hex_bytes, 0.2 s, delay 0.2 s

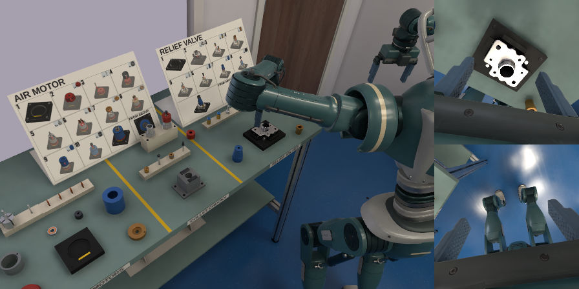R 623 678 1052, 0 100 0, 99 0 11, 110. L 208 825 1002, 0 100 0, 47 0 88, 88. Base. Camera 920, 4 70 72, 100 -5 0

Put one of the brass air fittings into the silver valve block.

8008008008008008000008667FA7F57FA7FF64D3FC800800800
